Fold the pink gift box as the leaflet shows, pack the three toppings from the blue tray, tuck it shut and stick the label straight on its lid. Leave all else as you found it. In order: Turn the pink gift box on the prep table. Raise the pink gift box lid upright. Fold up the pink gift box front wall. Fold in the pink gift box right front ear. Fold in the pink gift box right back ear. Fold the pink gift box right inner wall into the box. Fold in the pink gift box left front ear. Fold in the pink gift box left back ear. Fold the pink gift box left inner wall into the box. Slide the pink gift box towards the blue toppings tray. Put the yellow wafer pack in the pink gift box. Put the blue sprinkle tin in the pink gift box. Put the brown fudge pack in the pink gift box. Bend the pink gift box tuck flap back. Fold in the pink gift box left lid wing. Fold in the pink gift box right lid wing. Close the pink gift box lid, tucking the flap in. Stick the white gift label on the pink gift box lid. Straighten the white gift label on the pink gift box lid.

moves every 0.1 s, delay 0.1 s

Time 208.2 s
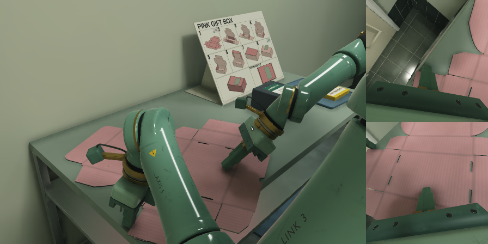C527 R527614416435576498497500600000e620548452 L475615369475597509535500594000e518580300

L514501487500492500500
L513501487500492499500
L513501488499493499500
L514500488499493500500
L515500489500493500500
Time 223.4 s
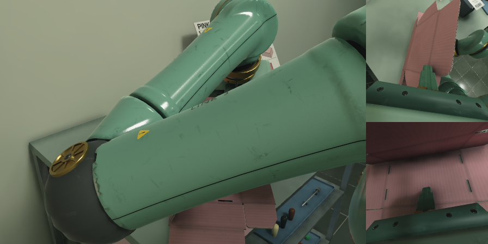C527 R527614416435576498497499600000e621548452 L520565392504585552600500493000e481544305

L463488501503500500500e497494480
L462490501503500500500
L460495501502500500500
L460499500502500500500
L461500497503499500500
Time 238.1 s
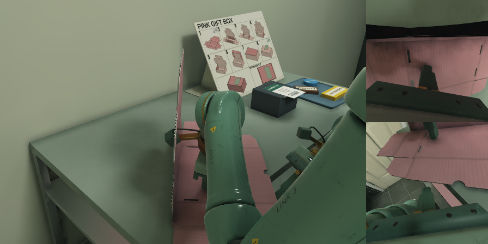C527 R555623396427564475467499594000e647556448 L515613397494596527530476592000e521580312

L500503499
L500504499
L500505500
L500506500
L500506500
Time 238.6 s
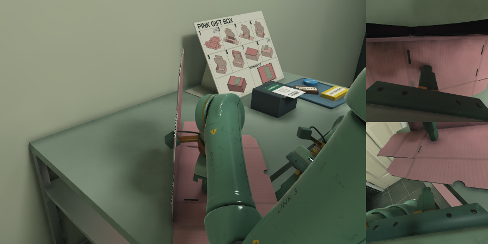C527 R555622396427564475467499594000e647556448 L515615396494596528530475592000e521580311

hold
L500506500
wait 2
R494502498e491500501
R488503496
R485503496
R486501496
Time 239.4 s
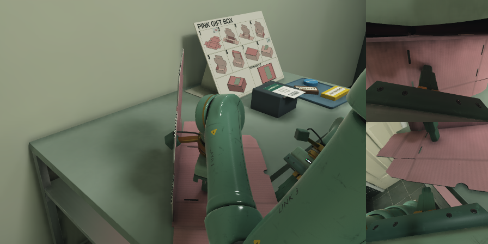C527 R553623395427564475467499594000e644556448 L515615396494596528530475592000e521580311

R492496498500499499500
R498490500
R501483501500499500500
R501479502500498500500
R499478502500498499500
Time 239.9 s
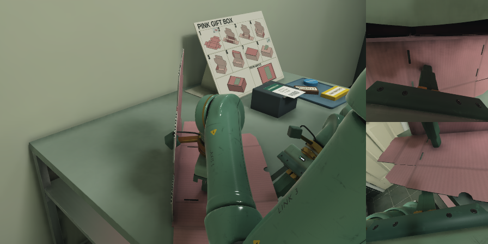C527 R549620394428565474465500594000e640555450 L515615396494596528530475592000e521580311

R496479502500498499500
R494480504501497500500
R492480507501495500500
R492482510500494500500
R491484512500494500500
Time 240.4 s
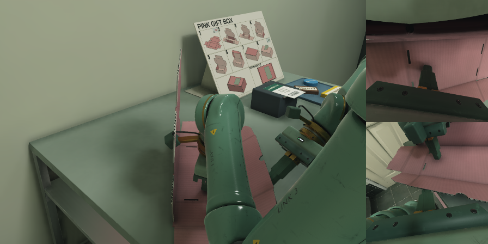C527 R547609396431566470460499592000e637546455 L514615397494596528530475592000e521580311

R490487514500494499500
R488489515500493500500
R487490515501493500500
R486490515501494500500
R485492515501494500500
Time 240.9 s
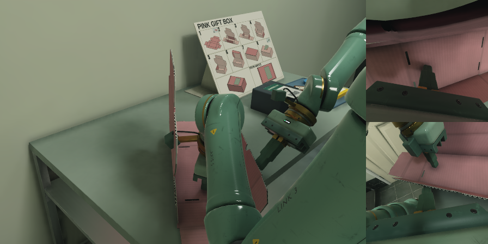C527 R542603403436567461448500585000e625527462 L514615397494596529530474592000e521580311

R485495515501494499500
R484497516501494498500
R484499516502494498500
R483501514503494498500
R483503512503494497500
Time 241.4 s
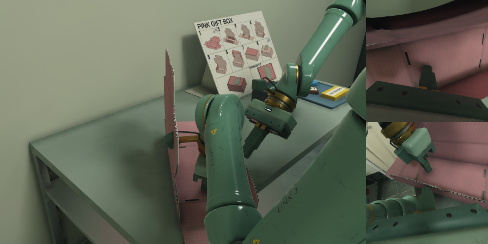C527 R535601409443569455439500579000e611513460 L514615397494596529530474592000e521580311

R482505508503495497500
R482506504503497497500
R485507502503499498500
R489507501503500499500
R494505502
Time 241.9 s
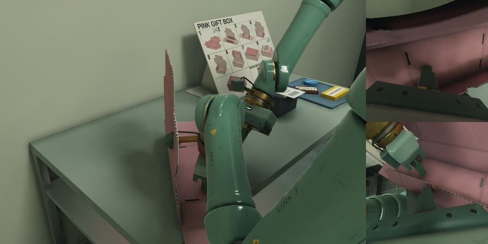C527 R527603412450573454432500573000e594504452 L514615397494596529530474592000e521580311

hold
hold
R499502501
hold
R498502498500500499500
R498503495
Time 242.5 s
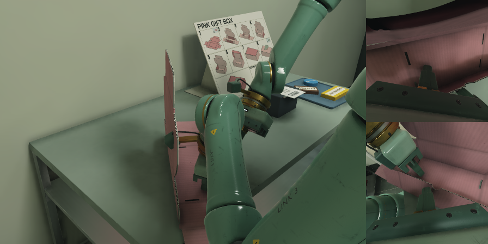C527 R526604412450574455432499573000e593505451 L514615397494596529530474592000e521580311

R497503491
R497504488
R497503488
R498503490500500500500
R498502493
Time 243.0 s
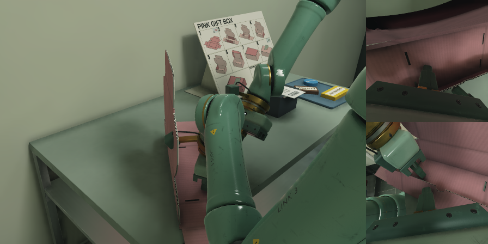C527 R525605409450574455432499574000e592506450 L514615397494596528530475592000e521580311

hold
hold
hold
R502499499
R506496502
R510495507499499500500
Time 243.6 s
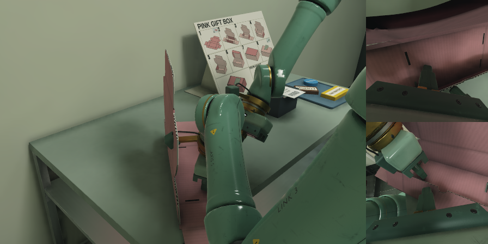C527 R525605408450574455432499574000e592506450 L514615397494596528530475592000e521580311

R513495512500497500500
R516496515500493500500e514496509
R518497516500489500500e517500511
R516496515502486499500e511497506
R511492514504485497514e503490501
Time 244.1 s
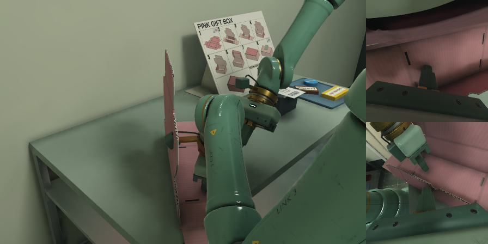C527 R532602414455574450425499566000e598503454 L514615397494596528530475592000e521581311

R506488514505485496509e498487497
R503486515506484496500e494485495
R499486514507484496500 Le503500499
R498492511506484496513e487492490
R494493509506484497500e488499492
